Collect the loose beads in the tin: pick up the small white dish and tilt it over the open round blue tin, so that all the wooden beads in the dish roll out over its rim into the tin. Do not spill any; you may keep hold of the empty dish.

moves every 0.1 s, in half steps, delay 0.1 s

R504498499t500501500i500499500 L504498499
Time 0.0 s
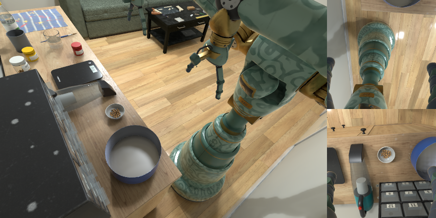C552 R483566380500600500558500419083t500451596i500549597e523540426 L527563318500600500442500581083t500550596i500451597e579530283

R503506498500498500500t500509500i500488500
R501516494500494500500t500512500
R493536487500488500500t500511499i500490499e487518492
R488558479499482498500t500508499i500490499
R482574471498478497500t500507500i500489500
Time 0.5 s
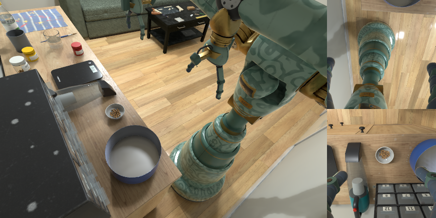C552 R482572378501600500563499423063t500463596i500536597e522542426 L527563318500600500442500581083t500550596i500451597e579530283

R478582466499474498500t500506500i500489500
R477586465499472498500t500505500i500495500e472526468
R477586465498472497500t500505500i500496500
R477586465496474498500t500501501
R477586465497472500500t500505500i500484497
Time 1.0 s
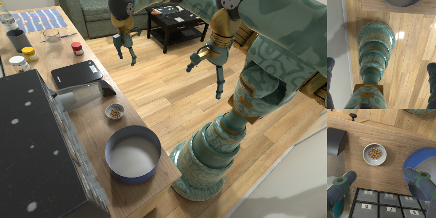C552 R475595369504600499580496440043t500472596i500526597e515549419 L527563318500600500442500581083t500550596i500451597e579530283

R478588466499472498500t500502500i500499500
R481590467499472498500i500501500
R485590472499470498500t500501500i500507501
R488590477498470497500
R493588480496472498500i500502500
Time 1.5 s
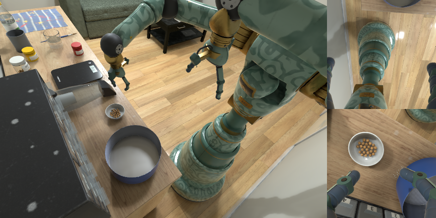C552 R469620360507600499593493464038t500474597i500523597e509557406 L527563318500600500442500581083t500550596i500451597e580530283

R497584485497474500500t500501500
R501566492499480498500
R505544497500486500500
R506522498500492500500
hold
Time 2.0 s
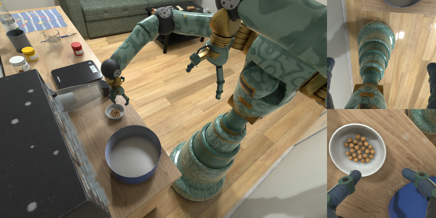C552 R468638358508600499598491483038t500475597i500524597e507568398 L527563318500600500442500581083t500550596i500451597e580530283

hold
hold
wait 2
R506494501
hold
hold
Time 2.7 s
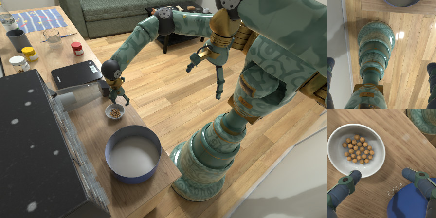C552 R469638358509600499598491483038t500475597i500524597e507568397 L527563318500600500442500581083t500550596i500451597e579530283

hold
R504512499t500505500i500495500
R506526498
R509542499t500505500i500495500
R509554499t500505500i500495500
R509554499t500505500i500495500e501532474
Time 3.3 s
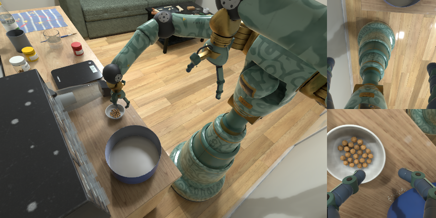C552 R469643357509600499598491483030t500480597i500520597e507571396 L527563318500600500442500581083t500550596i500451597e579530283

R509546499t500505500i500495500e503526476
R507532500t500505500i500495500
R506520501t500505500i500495500
Rt500506500i500495500
R504500499t500505500i500495500
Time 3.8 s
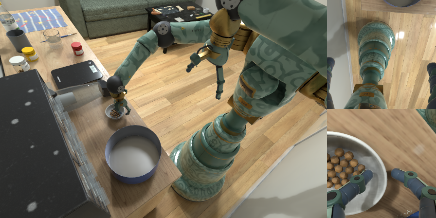C552 R470655357509600499598491483015t500488597i500513597e508577392 L527563318500600500442500581083t500550596i500451597e579530283

Rt500505500i500495500
Rt500506500i500495500
Rt500500499i500495500
Ri500495500
Rt500509496i500489495
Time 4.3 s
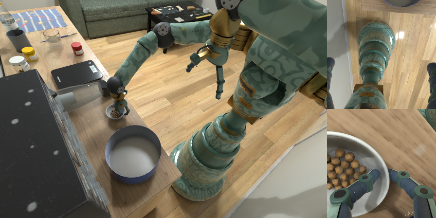C552 R470655357509600499598491483003t500494597i500508597e508577392 L527563318500600500442500581083t500550596i500451597e579530283

hold
hold
Ri500489494
Rt500508496i500486492
Rt500509495i500485491
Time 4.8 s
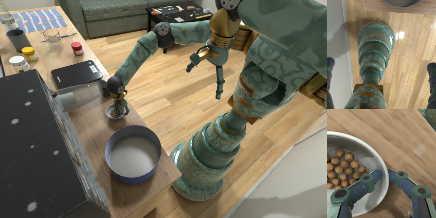C552 R470655357509600499598491483000t500496596i500506597e508577392 L527563318500600500442500581083t500550596i500451597e579530283

Rt500511495i500484491
Rt500512494i500483490
Rt500512493i500482489
Rt500513492i500480487
Rt500514491i500479486
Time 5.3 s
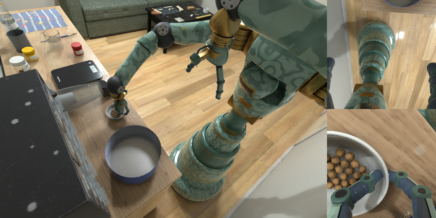C552 R470655357509600499598491483000t500496596i500505596e508577392 L527563318500600500442500581083t500550596i500451597e579530283

Rt500515491i500478485
Ri500476484
Rt500516490i500475482
Rt500517489i500474481
Rt500518488i500473479
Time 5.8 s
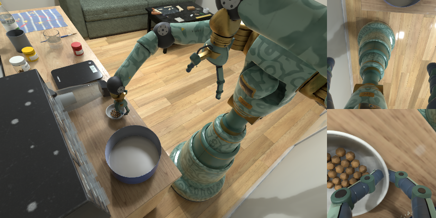C552 R470655357509600499598491483000t500497596i500505596e508577392 L527563318500600500442500581083t500550596i500451597e579530283

Rt500519487i500472478
R506490501t500520486i500471476
R507480500
R508464497t500521484i500469473
R507450493
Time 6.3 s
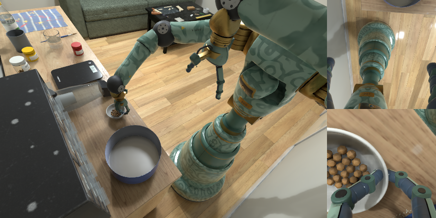C552 R470654357509600499598491483000t500497595i500505596e507576393 L527563318500600500442500581083t500550596i500451597e579530283

R511436485t500522483i500468471
R517424473500504500500t500523482i500467469
R524424458500506500500t500523481i500467467
R530430446501506502500t500524480i500466465
R535440436501506502500
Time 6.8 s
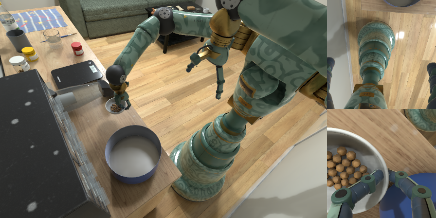C552 R474637351509600498598491481000t500497595i500506596e507566396 L527563318500600500442500581083t500550596i500451597e580530283

R539450430498508501500
R541460427496510498500
R541466424491510494500
R541472424484508492500e501494460
R543476423477508489500e501496467
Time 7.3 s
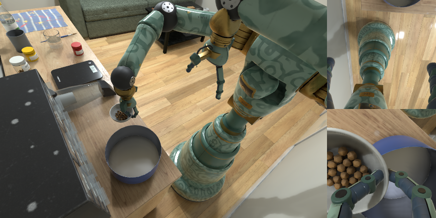C552 R483625332510599495596489473000t500497595i500506596e507560387 L527563318500600500442500581083t500550596i500451597e579530283

R541482424472508485500
R541488427470508485500
R537492434471508487500
R533496442473506487500
R523498459479504491500
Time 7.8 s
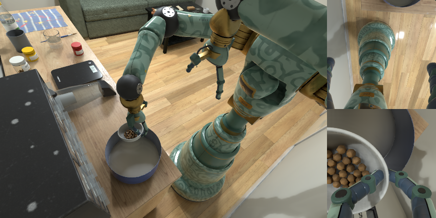C552 R493621312521593470591470471000t500498595i500506596e507562381 L527563318500600500442500581083t500550596i500451597e579530283

R515498477487502495500
R510498490493502497500
hold
R503498500
hold
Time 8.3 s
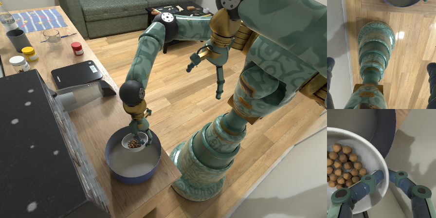C552 R497621305525588459589462473000t500498595i500506596e507565380 L527563318500600500442500581083t500550596i500451597e579530283

hold
hold
hold
R504500502
hold
hold
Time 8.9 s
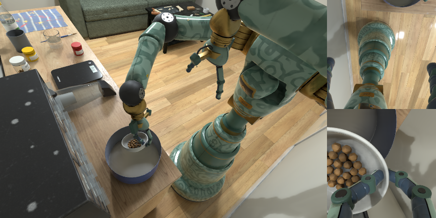C552 R497621305525588459589462473000t500498595i500506596e507565380 L527563318500600500442500581083t500550596i500451597e579530283

hold
R503496500493500497500
R503494500487504495500
R501492502477506492500
R501492502470508489500
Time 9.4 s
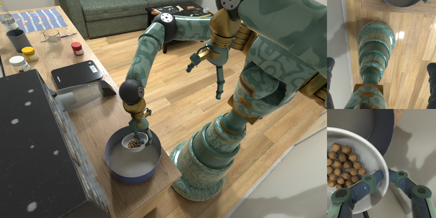C552 R497621305526584453587458474000t500498595i500506596e507566382 L527563318500600500442500581083t500550596i500451597e579530283

R501492504466508487500
R501490504466508487500
R501492504467508489500
R500494503467508489500
R501492504466506490500
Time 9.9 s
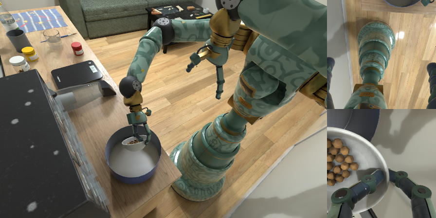C552 R496619306530562428580442483000t500498595i500506596e507574392 L527563318500600500442500581083t500550596i500451597e579530283

R501492504466506490500
R501494504466506490500
R502496506466504490500
R502496506466504490500
R502494506464504491500
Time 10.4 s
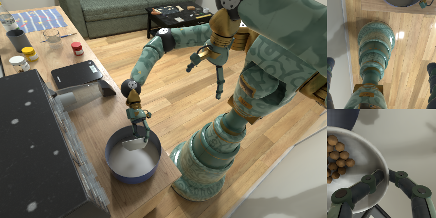C552 R495617307531533411573432500000t500498595i500505596e510586399 L527563318500600500442500581083t500550596i500451597e579530283

R502496506464504491500
R500496507465504493500
R500498507465504493500
R503498508464502491500
R503498508464502491500
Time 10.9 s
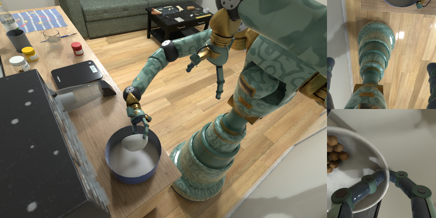C552 R495616308529503404568429518000t500498595i500506596e516598401 L527563318500600500442500581083t500550596i500451597e579530283

R502496506465502493500
R502490506465502493500
R500484507465500493500i500466464
R501476509465500493500
R503472508464500491500
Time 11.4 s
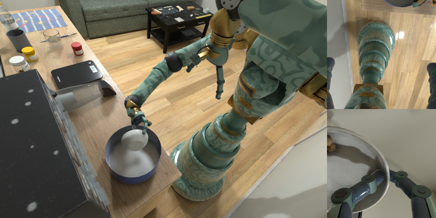C552 R494613311527467410563435543000t500498595i500506596e522608396 L527563318500600500442500581083t500550596i500451597e579530283

R503470508464500491500
R502474506468500493500
R502480503474500494500
R502488503477500495500
R502494503483500497500
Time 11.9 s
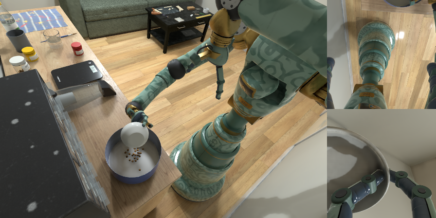C552 R494607313523441423559446560000t500498595i500506596e525612390 L527563318500600500442500581083t500550596i500451597e579530283

R504496502492500499500
R504496502496500498500
hold
hold
R503496498505500504500
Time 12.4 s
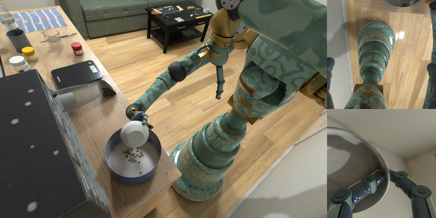C552 R494607313522435427558448563000t500498595i500506597e526613387 L527563318500600500442500581083t500550596i500451597e579530283

R505496497512498506500
R505494497523498508500
R504492495533498511500
R505492494537498513500
R505492494535498514500
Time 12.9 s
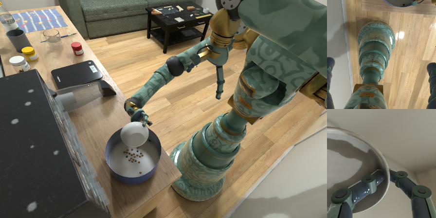C552 R494606312527452417561441554000t500498595i500506597e524610392 L527563318500600500442500581083t500550596i500451597e579530283

R505490494535498514500
R507492493537498513500
R507492493535498512500
R505492494535498512500
R505492494537498513500
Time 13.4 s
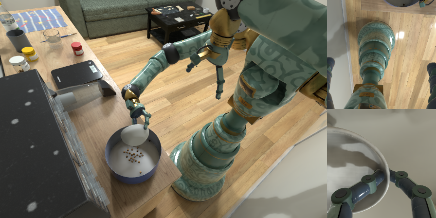C552 R495605310533486407567434534000t500498595i500506597e518601400 L527563318500600500442500581083t500550596i500451597e579530283

R505494494537498513500
R505494497535498514500
R501496502535498514500
R499496508537498513500
R494498516537498513500
